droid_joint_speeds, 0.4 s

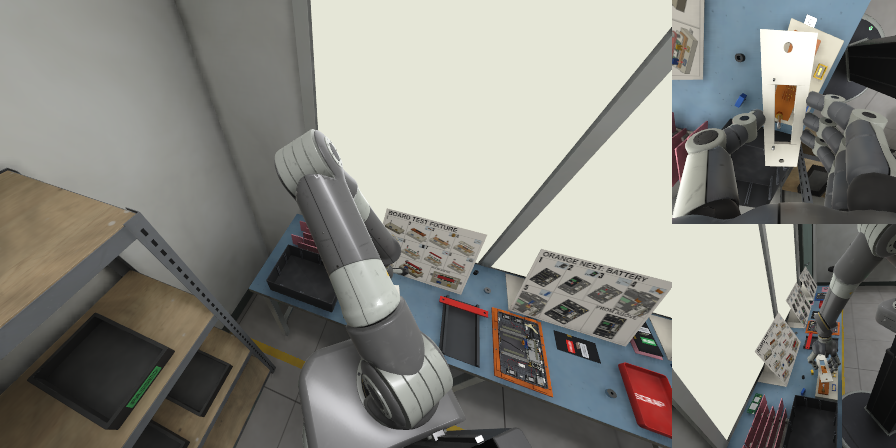R joints -17 53 -39 135 81 35 93, 383 -130 175, 0 0 -100, -93 37 0, 50, tips 0 -37 175, 30 36 178, 0 36 178, -30 36 178. Torso joints 995. Base. Camera 15 134 1061, 62 -19 -76, -29 -96 0

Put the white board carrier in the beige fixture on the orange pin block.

[0.02, 0.04, 0.01, 0.00, 0.08, 0.01, 0.03, 0.77, 0.000, 0.000, 0.000, 0.000, 0.000, 0.000, 0.000, 0.000, 0.000, 0.000, 0.000, 0.000, 0.000, 0.000, 0.000, 0.000]
